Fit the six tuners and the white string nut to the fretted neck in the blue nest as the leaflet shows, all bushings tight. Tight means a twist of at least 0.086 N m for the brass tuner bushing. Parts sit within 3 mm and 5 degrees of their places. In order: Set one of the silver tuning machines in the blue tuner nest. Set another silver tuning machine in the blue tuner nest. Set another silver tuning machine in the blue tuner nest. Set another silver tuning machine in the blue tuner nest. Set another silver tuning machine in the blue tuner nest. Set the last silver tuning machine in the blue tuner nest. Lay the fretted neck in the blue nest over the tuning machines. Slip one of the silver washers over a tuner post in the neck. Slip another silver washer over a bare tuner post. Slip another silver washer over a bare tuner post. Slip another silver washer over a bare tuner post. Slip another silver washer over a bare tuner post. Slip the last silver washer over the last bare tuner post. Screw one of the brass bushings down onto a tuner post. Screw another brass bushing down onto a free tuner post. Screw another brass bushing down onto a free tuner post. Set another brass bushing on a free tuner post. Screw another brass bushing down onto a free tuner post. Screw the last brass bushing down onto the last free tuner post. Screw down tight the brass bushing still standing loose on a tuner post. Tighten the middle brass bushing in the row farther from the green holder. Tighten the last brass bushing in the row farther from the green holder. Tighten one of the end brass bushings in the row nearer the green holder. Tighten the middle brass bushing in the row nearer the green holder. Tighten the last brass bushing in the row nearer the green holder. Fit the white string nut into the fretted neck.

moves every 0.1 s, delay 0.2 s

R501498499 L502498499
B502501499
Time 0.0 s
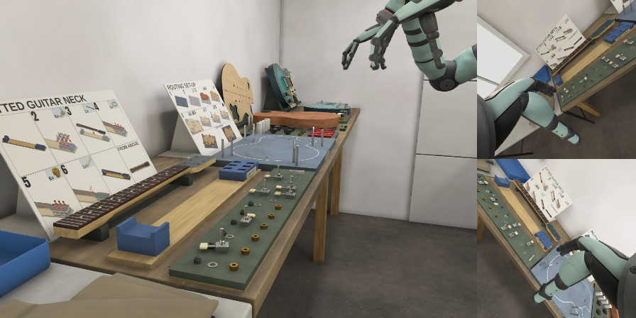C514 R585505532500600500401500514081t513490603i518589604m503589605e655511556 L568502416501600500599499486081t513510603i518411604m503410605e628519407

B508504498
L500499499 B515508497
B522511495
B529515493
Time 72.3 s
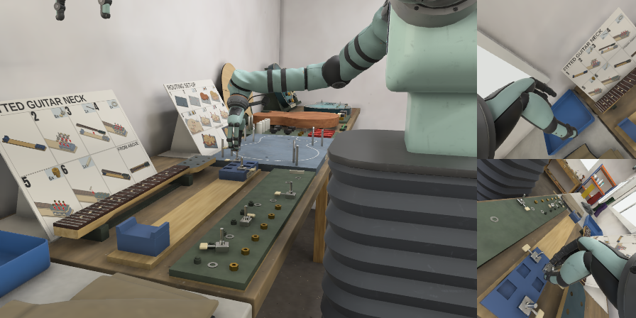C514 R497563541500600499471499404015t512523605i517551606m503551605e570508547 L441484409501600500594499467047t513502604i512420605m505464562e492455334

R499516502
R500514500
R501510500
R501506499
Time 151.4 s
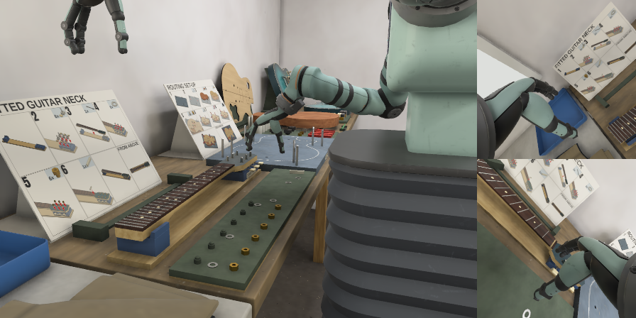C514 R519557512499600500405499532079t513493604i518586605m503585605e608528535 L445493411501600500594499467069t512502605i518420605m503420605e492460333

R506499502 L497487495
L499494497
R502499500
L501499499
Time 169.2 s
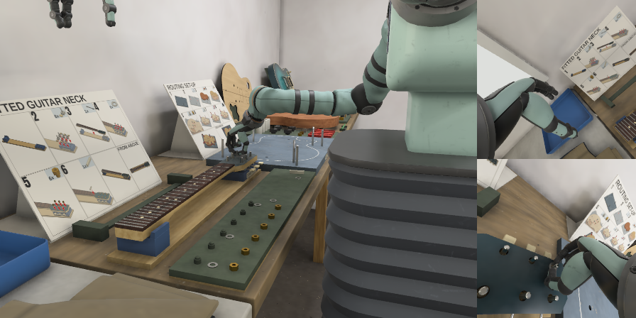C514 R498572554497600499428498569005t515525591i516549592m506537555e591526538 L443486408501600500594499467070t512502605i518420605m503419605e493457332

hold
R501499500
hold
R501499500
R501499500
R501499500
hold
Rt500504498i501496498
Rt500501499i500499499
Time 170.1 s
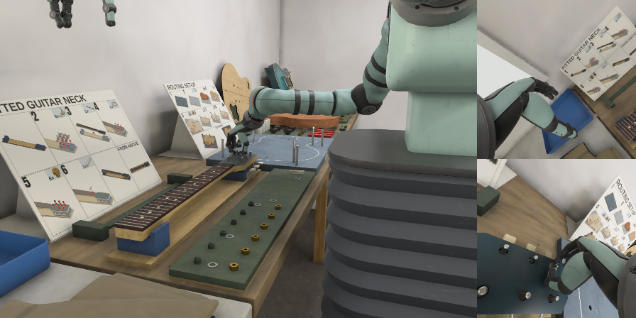C514 R498573554497600499428498569005t515525591i516549592m506537555e591526538 L443486408501600500594499467070t512502605i518420605m503419605e493457332

Rt500499500i500501500
Rt500498500i500502500
Rt500497500i500502500
Rt499495500i499508500m500500503
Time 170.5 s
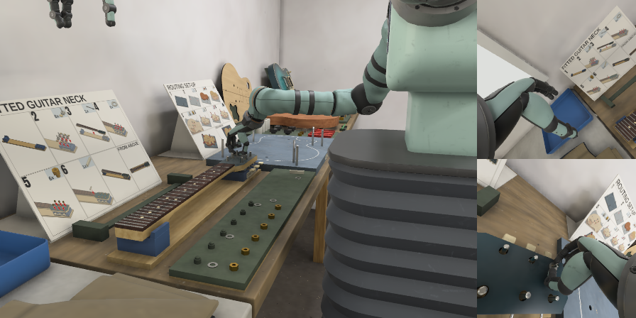C514 R498573554497600499428498569006t515524591i516549592m506537555e591526538 L443486409501600500594499467070t512502605i518420605m503419605e493457332

Rt500497500i499507500m500500505
Rt499500500m500500505
Rt500501500m500500505
hold
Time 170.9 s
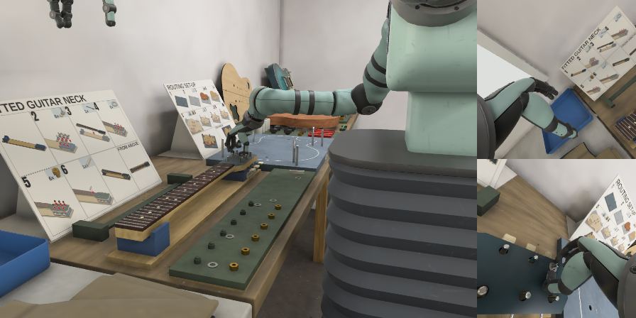C514 R498573554497600499428498569014t514521591i515557592m506537559e591526538 L443486408501600500594499467070t512502605i518420605m503419605e493457332

hold
hold
R501496499
R501493499
R501491500500498500500
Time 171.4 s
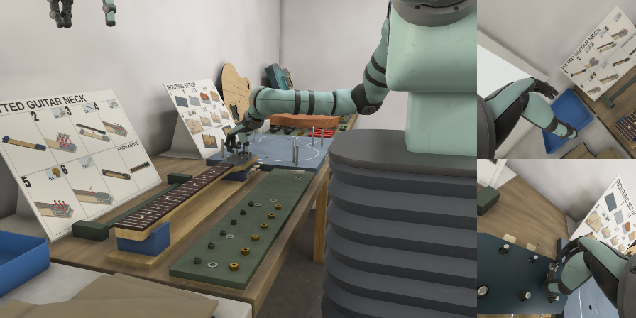C514 R498572554497600499428498569013t514521591i515557592m506537562e591526538 L443486409501600500594499467070t512502605i518420605m503419605e493457332

R502489499500496500500
R505488497500494500500t500499500i500501500
R510489494500494500500
R516491491500495500500
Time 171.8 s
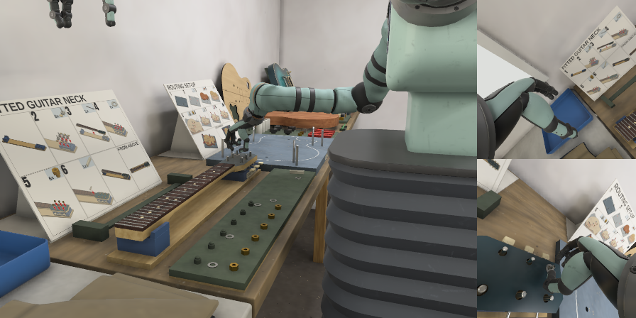C514 R498569554497600499425498566013t514521591i515557592m506537562e593524540 L443486408501600500594499467070t512502605i518420605m503419605e493457332

R523494487
R529496484t500499500i500501500
R531498481
R533500480500501499500
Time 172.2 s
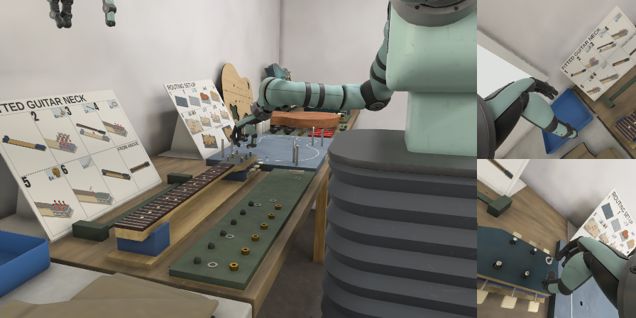C514 R506566549497600500421498561014t514521591i515558592m506537562e603524540 L443486409501600500594499467070t512502605i518420605m503419605e493457332

R534502481
R533504481500499499500e530497496
R533506481500498499500
R533508481499497499500
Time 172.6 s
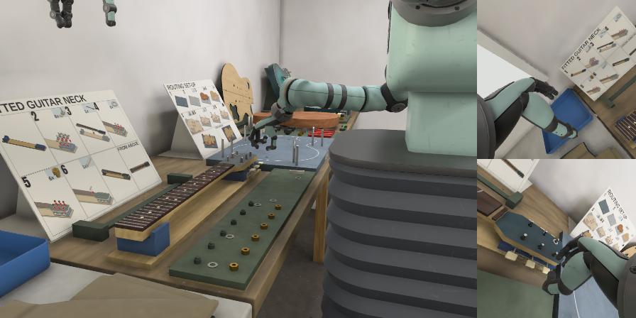C514 R521566541498600500421498562016t514520591i515559592m506537562e616524537 L443486408501600500594499467070t512502605i518420605m503419605e493457332

R531509482499497499500
R529510483500497499500
R525511486500497499500
R519512489500498500500
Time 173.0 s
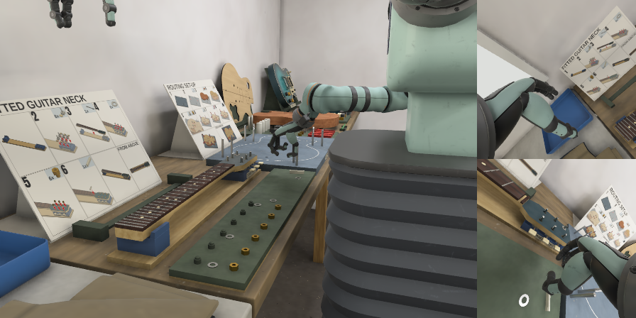C514 R535571533499600500419499558016t514520591i515559592m506537562e629522534 L443486409501600500594499467070t512502605i518420605m503419605e493457332

R512513493500499500500
R507514496500499500500
R504513498
R501510499e498501500
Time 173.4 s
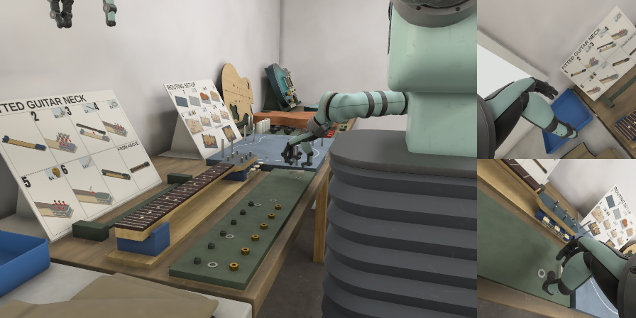C514 R542577528499600500417499556016t514520591i515559592m506537562e635521530 L443486408501600500594499467070t512502605i518420605m503419605e493457332

R500507499
R500503499
R501500500
hold
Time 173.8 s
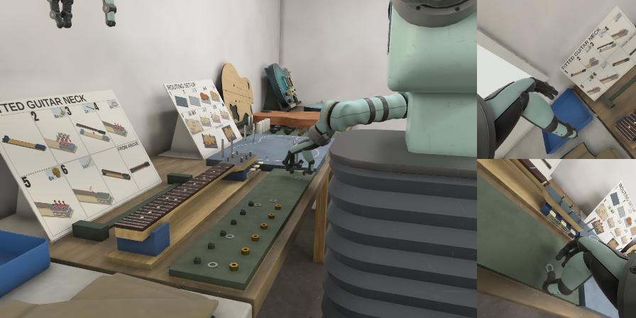C514 R542581528499600500417499556016t514520591i515559592m506537562e634522530 L443486409501600500594499467070t512502605i518420605m503419605e493457332

hold
R501499500
R501500500
R501502500
R501502500
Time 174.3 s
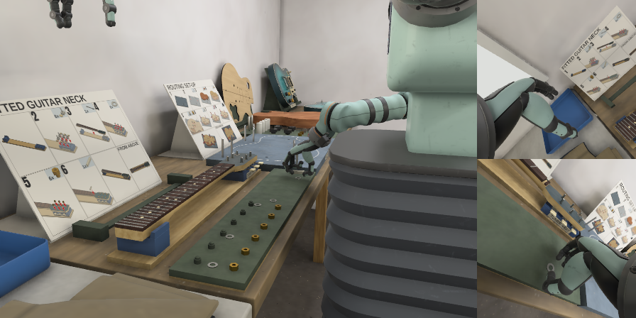C514 R542582528499600500417499556016t514520591i515559592m506537562e634522530 L443486408501600500594499467070t512502605i518420605m503419605e493457332

R501502500
R501502500
R501501500
R501501500
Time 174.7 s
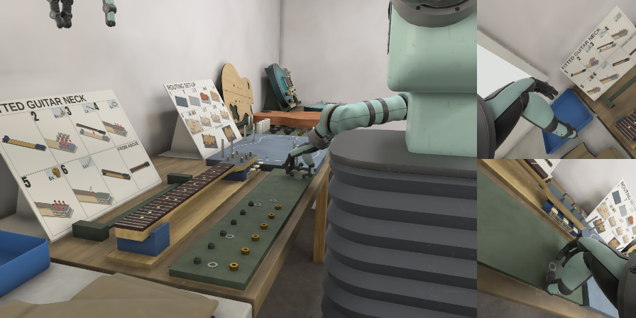C514 R542583528499600500417499556016t514520591i515559592m506537562e634522529 L443487408501600500594499467070t512502605i518420605m503419605e493457332

hold
Ri499500500
Rt500503500i500497500
Rt500505500i500495500
hold
Ri500495500
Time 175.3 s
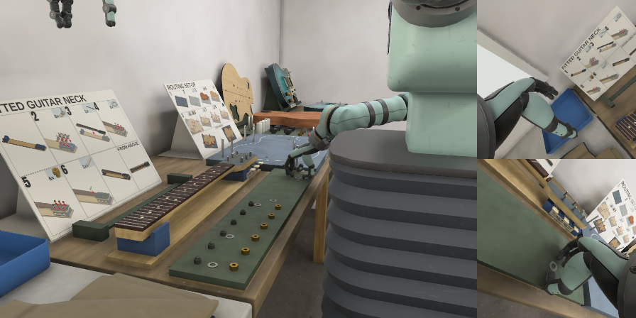C514 R542584529499600500417499556014t514521591i514558592m506537562e634523529 L443487408501600500594499467070t512502605i518420605m503419605e493457332

Rt500502500i500495500
Ri500495500
Rt500502499i500495500
Rt500503499i500495500
